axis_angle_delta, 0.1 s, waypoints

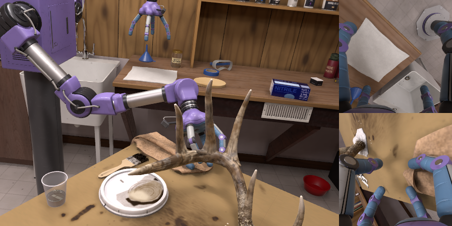R 782 -445 53, 36 -67 -65, 40 74 -54, 79, tips 0 -50 179, 49 0 179, 0 49 179, -50 0 179. L 444 406 297, 0 0 -100, 0 -100 0, 195, tips 0 110 179, 110 0 179, 0 -110 179, -110 0 179. Camera 698 -1289 583, -5 91 -41, 99 10 9

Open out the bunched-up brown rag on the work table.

right position: 0.1 -0.2 -0.7; rotation: 0.01 -0.68 0.74 0.2; gripper: 8.1; thumb: 0.0 0.0 0.0; index: 0.1 0.0 0.1; middle: 0.0 0.2 0.0; ring: 0.0 -0.1 0.0
